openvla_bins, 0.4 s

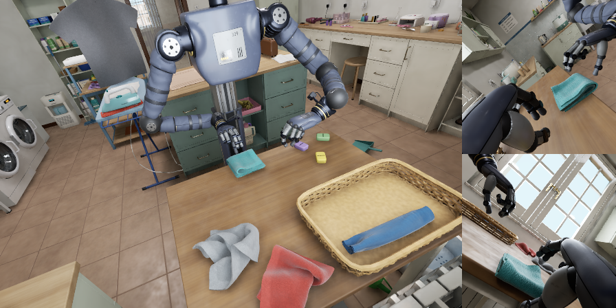R 28 -25 935, 36 91 -21, 11 -27 -96, 79, tips 15 0 124, 24 94 125, 7 94 125, -10 41 66, -22 39 59. L 219 -42 819, -26 85 47, 92 6 40, 20, tips 15 -30 124, 24 -65 125, 6 -64 125, -10 -40 66, -22 -39 59. Base. Camera 584, -15 -79 -59

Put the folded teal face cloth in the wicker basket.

134 148 134 126 128 128 213 128 128 128 128 128 128 128 128 128 128 128 128 128 128 128 128 128 128 128 128 128 52 128 128 128 128 128 128 128 128 128 128 128 128 128 128 128 128 128 128
